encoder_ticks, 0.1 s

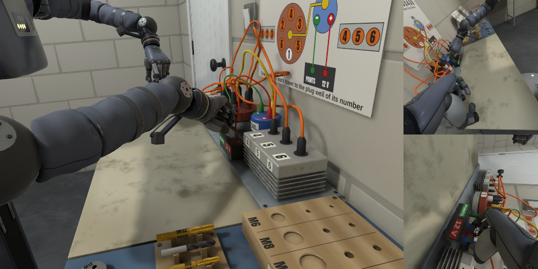R joints 29 42 -52 106 26 -35 -38, 576 -131 66, 76 -13 -64, 17 98 0, 0, tips 17 37 107, 18 57 110, 7 45 62, -10 43 55, -22 42 51. L joints 89 76 -108 116 115 -48 -42, 394 242 142, -16 -6 -98, -34 94 0, 11, tips 17 -29 106, 18 -65 107, 7 -44 74, -10 -40 66, -22 -39 59. Torso joints 786. Base. Camera 372 -721 321, 18 91 -37, 97 -21 -6
2377,2527,1453,3258,2345,1654,1620,0,17,37,107,18,57,110,7,45,62,-10,43,55,-22,42,51,3066,2911,824,3372,3356,1497,1572,11,17,-29,106,18,-65,107,7,-44,74,-10,-40,66,-22,-39,59,786,0,0,2048

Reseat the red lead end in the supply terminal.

2369,2528,1452,3257,2341,1657,1621,0,21,61,90,24,31,89,7,45,63,-10,44,55,-22,42,51,3067,2911,824,3373,3355,1496,1573,11,17,-29,106,17,-65,107,7,-44,73,-10,-40,66,-21,-39,59,786,0,0,2048
